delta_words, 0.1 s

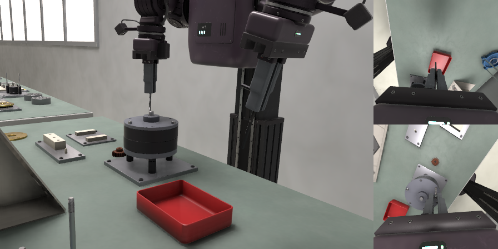R -89 99 841, -1 100 0, 30 0 95, 9. L 107 70 483, -19 97 17, -66 0 -75, 5. Base. Camera 293, 1 22 98, 100 -4 0

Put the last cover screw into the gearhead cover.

R down 3 tipaway 0 close 9 L right 0 close 5 B500500500
